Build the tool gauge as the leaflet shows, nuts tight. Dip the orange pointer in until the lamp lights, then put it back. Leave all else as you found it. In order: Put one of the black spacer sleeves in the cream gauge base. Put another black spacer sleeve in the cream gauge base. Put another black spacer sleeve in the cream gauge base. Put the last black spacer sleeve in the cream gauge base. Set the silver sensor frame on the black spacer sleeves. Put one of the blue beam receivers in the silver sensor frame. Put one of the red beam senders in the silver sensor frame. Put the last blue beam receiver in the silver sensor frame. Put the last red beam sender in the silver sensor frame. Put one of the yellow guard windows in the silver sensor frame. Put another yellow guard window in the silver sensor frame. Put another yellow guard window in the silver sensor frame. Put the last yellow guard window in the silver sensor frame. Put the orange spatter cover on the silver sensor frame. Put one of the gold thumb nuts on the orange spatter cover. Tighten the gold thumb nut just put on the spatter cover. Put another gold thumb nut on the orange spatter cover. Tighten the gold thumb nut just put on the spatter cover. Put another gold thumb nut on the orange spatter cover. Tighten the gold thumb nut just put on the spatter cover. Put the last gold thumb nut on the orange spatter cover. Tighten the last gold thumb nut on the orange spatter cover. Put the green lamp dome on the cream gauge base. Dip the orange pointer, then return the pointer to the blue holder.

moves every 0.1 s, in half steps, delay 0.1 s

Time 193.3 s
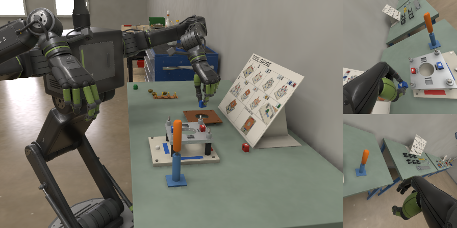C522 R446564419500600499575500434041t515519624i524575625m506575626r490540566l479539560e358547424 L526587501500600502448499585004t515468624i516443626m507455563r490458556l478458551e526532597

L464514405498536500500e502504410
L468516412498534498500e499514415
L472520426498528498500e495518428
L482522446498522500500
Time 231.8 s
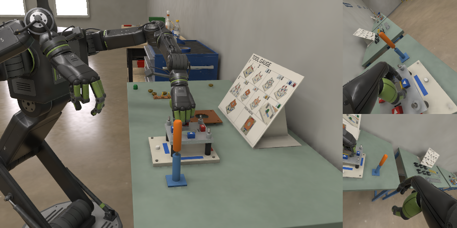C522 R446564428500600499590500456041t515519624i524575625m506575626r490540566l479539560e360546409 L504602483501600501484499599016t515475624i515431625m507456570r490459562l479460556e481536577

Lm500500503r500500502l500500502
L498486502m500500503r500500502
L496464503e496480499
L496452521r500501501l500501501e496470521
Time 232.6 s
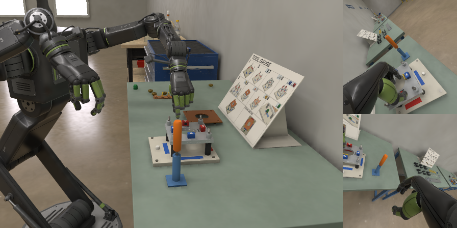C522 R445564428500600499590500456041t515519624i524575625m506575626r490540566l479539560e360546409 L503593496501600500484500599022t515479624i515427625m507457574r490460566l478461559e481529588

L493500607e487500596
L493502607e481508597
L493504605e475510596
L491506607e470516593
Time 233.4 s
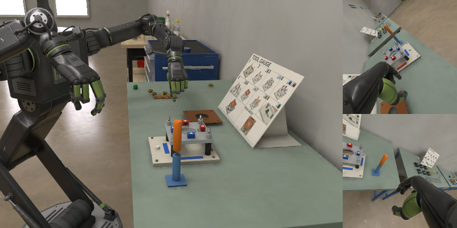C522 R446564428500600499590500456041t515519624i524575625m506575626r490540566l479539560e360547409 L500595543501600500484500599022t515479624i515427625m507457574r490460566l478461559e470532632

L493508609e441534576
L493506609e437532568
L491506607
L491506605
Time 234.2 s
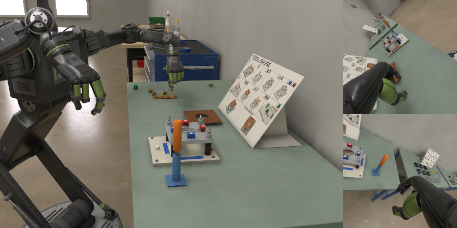C522 R446563428500600499590500456041t515519624i524575625m506575626r490540566l479539560e360547409 L498598590501600500485500599022t515479624i515427625m507457574r490460566l478461559e441548661

L490510603
L490512601
L492514603
L495516594e467520508
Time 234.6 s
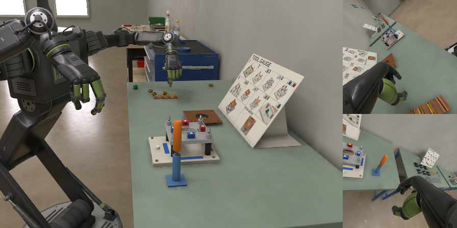C522 R446563428500600499590500456041t515519624i524575625m506575626r490540566l479539560e360547409 L496600610501600500485500599022t515479624i515427625m507457574r490460566l478461559e429554666

L496516578e478518504
L496520556
L497524527502502500500
L498522509
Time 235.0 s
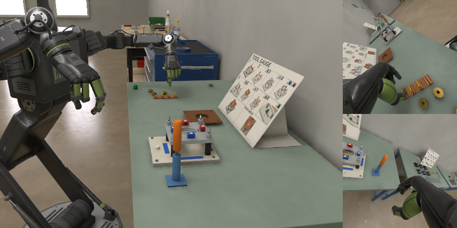C522 R446563428500600499590500456041t515519624i524575625m506575626r490540566l479539560e360546409 L496605629501600500485500599022t515479624i515427625m507457574r490460566l478461559e423558667

hold
hold
L500498500
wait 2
L500498498
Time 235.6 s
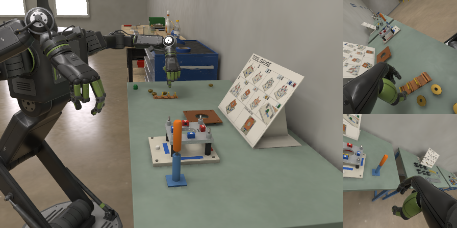C522 R446563428500600499590500456041t515519624i524575625m506575626r490540566l479539560e360546409 L496608629501600500485500599022t515479624i515427625m507457574r490460566l478461559e423558667

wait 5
L499498496
hold
hold
hold
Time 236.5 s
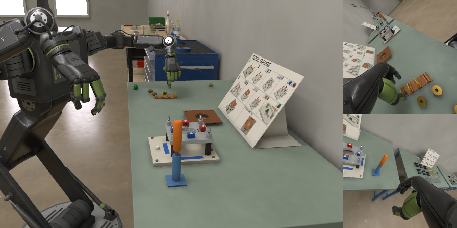C522 R446563428500600499590500456041t515519624i524575625m506575626r490540566l479539560e360546409 L496608629501600500485500599022t515479624i515427625m507457574r490460566l478461559e423557667

L499514496
L499528492500498500500
L499536492
L499538496
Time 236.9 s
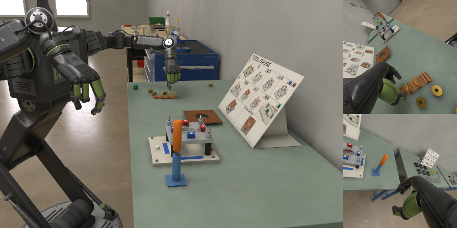C522 R446563428500600499590500456041t515519624i524575625m506575626r490540566l479539560e360546409 L496611628500600500485500599022t515479624i515427625m507457574r490460566l478461559e424557667

L498532498
L498522498
hold
hold
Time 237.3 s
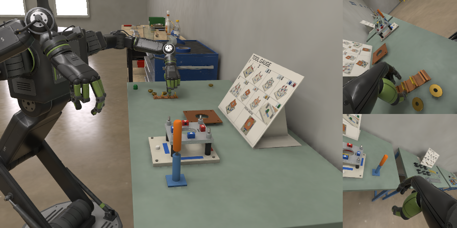C522 R446563428500600499590500456041t515519624i524575625m506575626r490540566l479539560e360546409 L496618628500600500484500599022t515479624i515427625m507457574r490460566l478461559e424557667

L500498500
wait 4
L498498498
hold
hold
hold
L498498502
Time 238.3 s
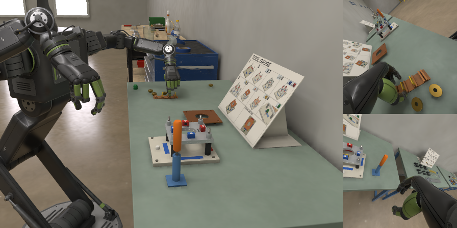C522 R446563428500600499590500456041t515519624i524575625m506575626r490540566l479539560e360546409 L495619627501600500484500599022t515479624i515427625m507457574r490460566l478461559e424557667

L499498504
L499498504
hold
hold
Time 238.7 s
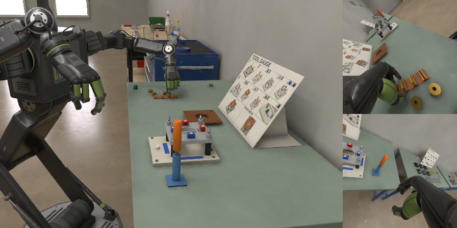C522 R446563428500600499590500456041t515519624i524575625m506575626r490540566l479539560e360546409 L495619628501600500484500599022t515479624i515427625m507457574r490460566l478461559e424557667

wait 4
Lt500496500i500505500
hold
Lt500496500i500505500
Lt500496500i500505500
Li500505500
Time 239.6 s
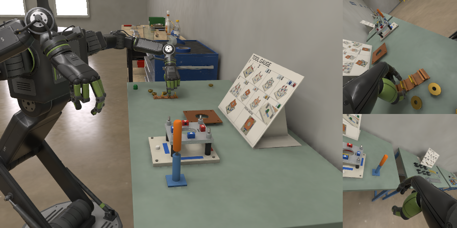C522 R446563428500600499590500456041t515519624i524575625m506575626r490540566l479539560e360546409 L495619628500600500484500599016t515475624i515432625m507457574r490460566l478461559e424557667

Lt500497500i500505500
Lt500496500i500505500
Li500506500
Lt500498500i500504499
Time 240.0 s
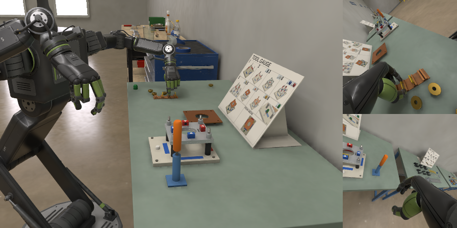C522 R446563428500600499590500456041t515519624i524575625m506575626r490540566l479539560e360546409 L495619628501600500484500599011t515473624i515436626m507457574r490460566l478461559e424557667

Lt500498499m500500498r500499498l501499498
Lt500497499m500500497r500500497
Ll501500498
Lm500500497r500500498l500500498
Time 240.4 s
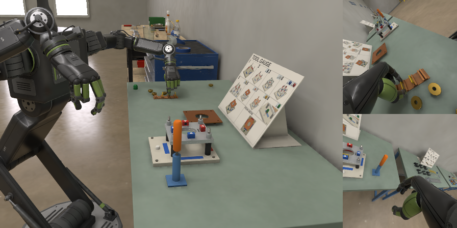C522 R446563428500600499590500456041t515519624i524575625m506575626r490540566l479539560e360546409 L495619628501600500484500599011t515473624i515438626m507456573r490459564l479460558e424557667

L500486498
L499466494500496500500
L502454475500488500500
L506456444500478500500
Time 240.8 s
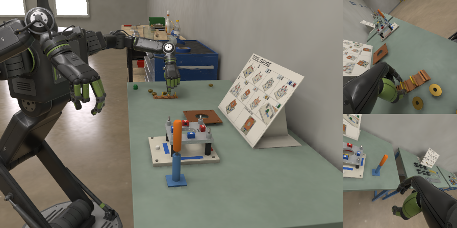C522 R446563428500600499590500456041t515519624i524575625m506575626r490540566l479539560e360546409 L495615628501600500483500599011t515473624i515438626m507456570r491460562l479460556e423557667

L509462417500470500500e504500499
L512470400500468500500e516494497
L513474396500466500500e529490493
L513478396500464500500
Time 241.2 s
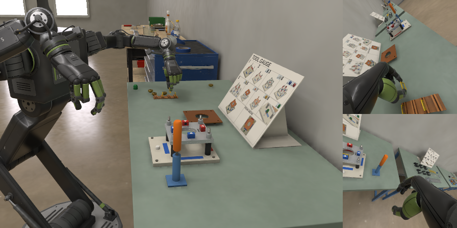C522 R445563428500600499590500456041t515519624i524575625m506575626r490540566l479539560e360547409 L497607612500600501464499593011t515473624i515438626m507456570r491460562l479460556e425556667

L512480398498464498500
L511482394498466498500
L511484394498466500500
L513484394500464500500
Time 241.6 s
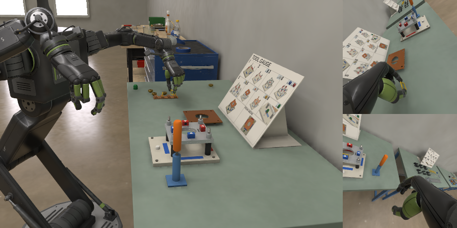C522 R446563428500600499590500456041t515519624i524575625m506575626r490540566l479539560e360546409 L500604592500600501443499582011t515473624i515438626m507456570r491460562l479460556e436551663

L513484396500464500500
L514482398498464500500
L512484396498464498500e590454414
L511482394500464498500e586452405
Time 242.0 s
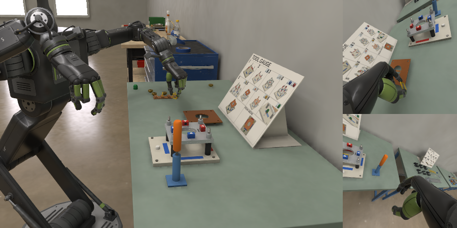C522 R446564428500600499590500456041t515519624i524575625m506575626r490540566l479539560e360546409 L503600565499600501422499563011t515473624i515438626m507456570r491460562l479460556e455542651

L511482394500464500500e580456392
L511484394498464500500
L513484396498466498500
L516484397500466498500
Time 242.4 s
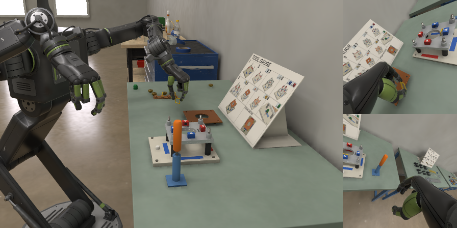C522 R446564428500600499590500456041t515519624i524575625m506575626r490540566l479539560e360546409 L506597542499600501408499540011t515473624i515438626m507456570r491460562l479460556e473533627

L514484398500464500500e534480366
L513486396500464500500e522482364
L513488396500466498500e510490366
L512486398500468498500
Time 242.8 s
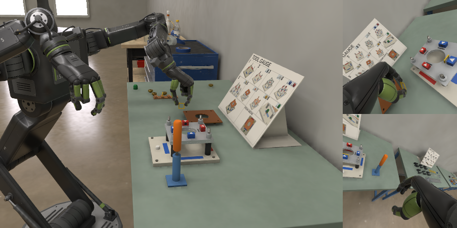C522 R446564428500600499590500456041t515519624i524575625m506575626r490540566l479539560e360547409 L509594518499600501401499514011t515473624i515438626m507456570r491460562l479460556e480529598

L512488410500470500500
L511492425498474500500
L508500446498480498500
L504510469500488498500
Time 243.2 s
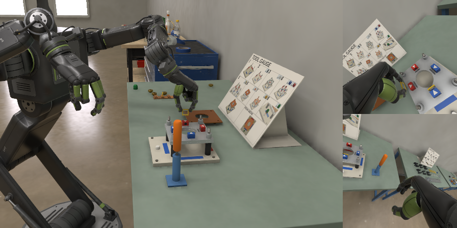C522 R445564428500600499590500456041t515519624i524575625m506575626r490540566l479539560e360546409 L512592497499600501400499491011t515473624i515438626m507456570r491460562l479460556e479530572

L502512487500494498500
L500506498
hold
hold
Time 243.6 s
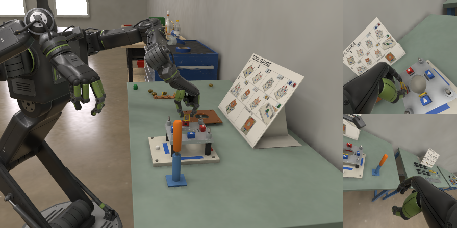C522 R446564428500600499590500456041t515519624i524575625m506575626r490540566l479539560e360546409 L513594492500600501401500485011t515473624i515438626m507456570r491460562l479460556e478533565

hold
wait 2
L499498504
hold
hold
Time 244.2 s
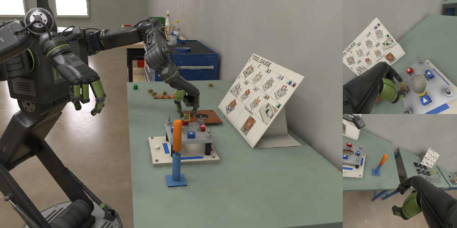C522 R446564428500600499590500456041t515519624i524575625m506575626r490540566l479539560e360546409 L513595492500600500401500485011t515473624i515438626m507456570r491460562l479460556e478533565

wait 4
L497500505
L494502503
L494504503
L496506503
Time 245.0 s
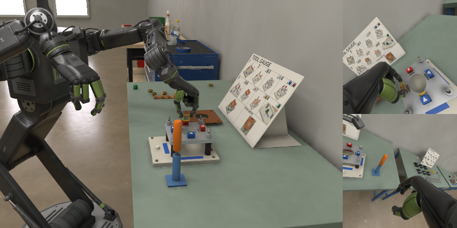C522 R446564428500600499590500456041t515519624i524575625m506575626r490540566l479539560e360546409 L513595493500600500401500485011t515473624i515438626m507456570r491460562l479460556e478533565

L498514502
L498522502
L498516502
hold
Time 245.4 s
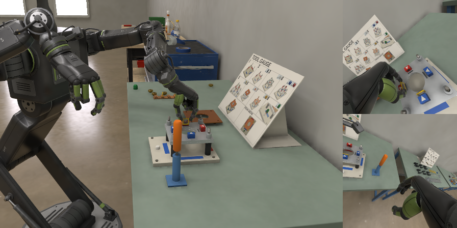C522 R446564428500600499590500456041t515519624i524575625m506575626r490540566l479539560e360546409 L512599493500600501401500485011t515473624i515438626m507456570r491460562l479460556e478535565

hold
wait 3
L499498504500498500500
L499500504e497494494
L498502502
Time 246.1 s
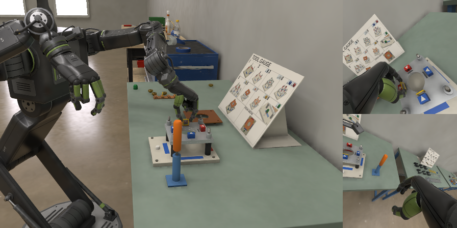C522 R446564428500600499590500456041t515519624i524575625m506575626r490540566l479539560e360546409 L512599493500600501401500484011t515473624i515438626m507456570r491460562l479460556e478535565

L500504502
L498506502
L498506502
L498506502
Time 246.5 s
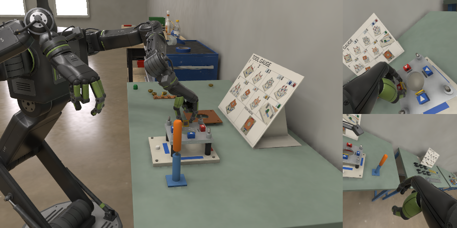C522 R446564428500600499590500456041t515519624i524575625m506575626r490540566l479539560e360546409 L512601493500600501401500484011t515473624i515438626m507456570r491460562l479460556e478535564

L498498502
hold
Lt500496499i500504499r499499499
hold
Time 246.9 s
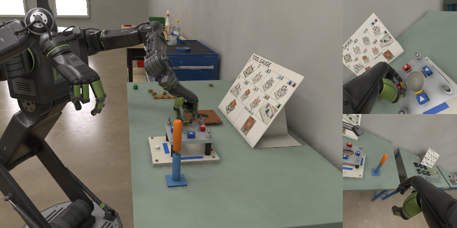C522 R446564428500600499590500456041t515519624i524575625m506575626r490540566l479539560e360546409 L512601493500600501401500484009t515472624i515438625m507456570r491460562l479460556e478535564

hold
hold
hold
hold
